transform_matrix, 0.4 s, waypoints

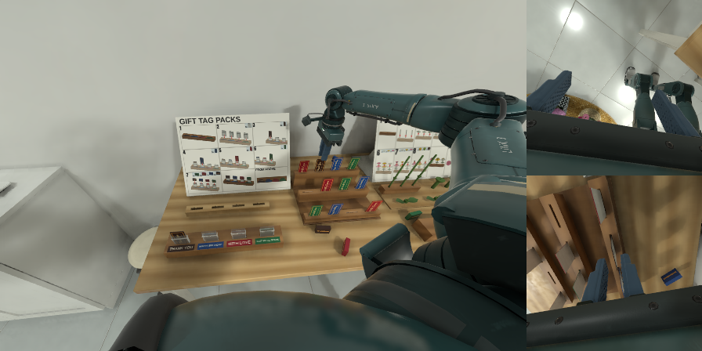R 478 -496 146, 0 0 -100, 92 -38 0, 19. L 352 378 213, 0 0 -100, 0 -100 0, 110. Base. Head -28 42. Camera 103 -39 535, 65 -35 -67, -47 -88 0
right matrix: 0.384 0.923 -0.001 0.478 0.923 -0.384 -0.002 -0.496 -0.002 0.000 -1.000 0.146; gripper: 0.019
left matrix: 1.000 0.000 0.002 0.352 0.000 -1.000 -0.003 0.378 0.002 0.003 -1.000 0.213; gripper: 0.110
base: 0.000 0.000 0.000
head: -0.490 0.734

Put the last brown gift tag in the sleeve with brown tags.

right matrix: 0.384 0.923 0.000 0.476 0.923 -0.384 -0.003 -0.496 -0.003 0.001 -1.000 0.123
